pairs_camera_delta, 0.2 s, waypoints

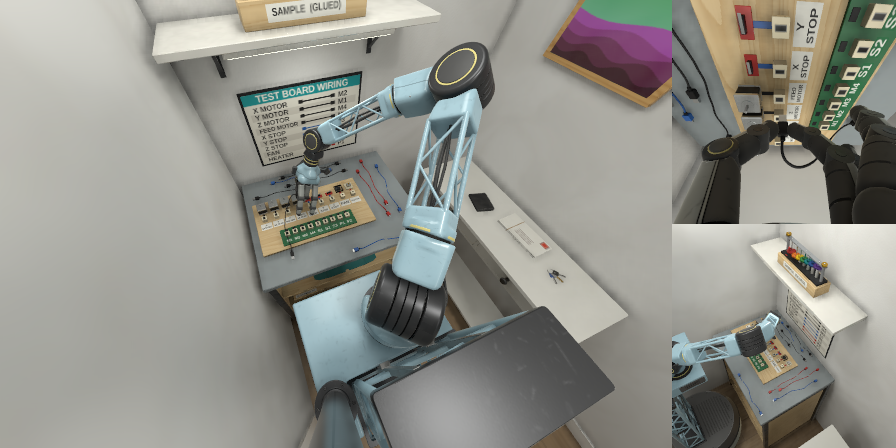R -161 -126 997, -35 65 68, 36 76 -55, 10, tips 0 -19 176, 30 95 176, 0 14 178, -30 95 176. Base. Camera 898, 0 -54 -84

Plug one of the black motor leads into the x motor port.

position x=-26 y=+4 z=+1 rotation rx=-1.0 ry=-2.5 rz=+1.6 grip=-9 thumb thumb_x=+0 thumb_y=+8 thumb_z=-3 index index_x=+0 index_y=+0 index_z=+0 middle middle_x=+0 middle_y=-13 middle_z=-6 ring ring_x=+0 ring_y=+0 ring_z=+0
